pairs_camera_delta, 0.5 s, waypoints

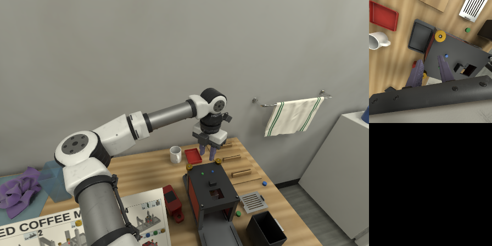R 85 119 619, 0 83 56, 76 37 -54, 32. Base. Camera 678, 0 -82 -57

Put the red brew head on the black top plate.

position x=-98 y=+11 z=-11 rotation rx=+0.0 ry=-25.4 rz=-17.3 grip=+40 | base forward=+0 left=+0 turn_left=+0.0
